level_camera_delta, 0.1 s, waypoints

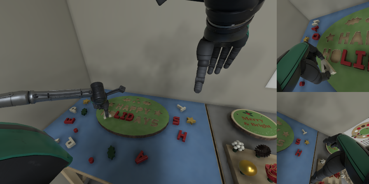R 157 140 271, 0 100 0, 55 0 84, 96, tips 15 -12 123, 21 106 124, 4 106 125, -13 107 122, -28 104 102. L -199 441 485, 0 100 -1, 42 0 -91, 21, tips 15 -20 124, 16 -70 125, 7 -44 68, -9 -40 60, -21 -40 55. Base. Head 33 29. Camera 521, -2 55 84, 100 5 0

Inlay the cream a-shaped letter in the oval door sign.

R500499499500500500500 L581505590501570499486t501487498i501512497m500500496r500499497l500499497 B500500500
